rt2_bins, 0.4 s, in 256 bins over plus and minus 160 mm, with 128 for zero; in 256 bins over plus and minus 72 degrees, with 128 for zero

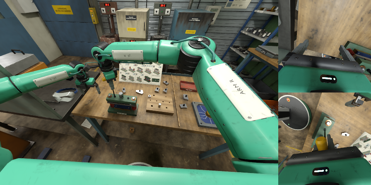R 550 196 234, -1 1 -100, 86 52 -1, 19. L 603 391 115, 0 -1 -100, 7 -100 1, 110. Base. Head 3 46. Camera 137 8 617, 69 3 -72, 5 -100 0

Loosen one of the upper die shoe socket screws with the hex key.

0 128 127 126 128 128 128 229 128 128 128 128 128 128 0 128 128 128 128 128
